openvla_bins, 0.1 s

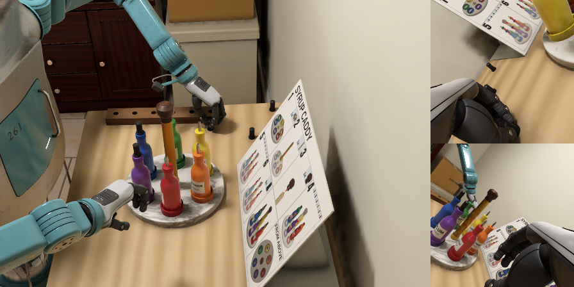R -164 140 1145, 27 48 83, 54 -79 29, 30, tips 15 24 124, 24 69 125, 6 69 125. L -15 -61 1637, 9 75 65, -90 -22 38, 6, tips 16 -36 124, 24 -56 125, 7 -57 125. Base. Camera 1026, -4 -77 -64

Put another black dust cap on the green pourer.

128 128 128 128 128 128 80 128 128 128 128 128 128 128 128 128 128 128 128 128 128 128 0 128 128 128 128 128 128 128 128 128 128 128 128
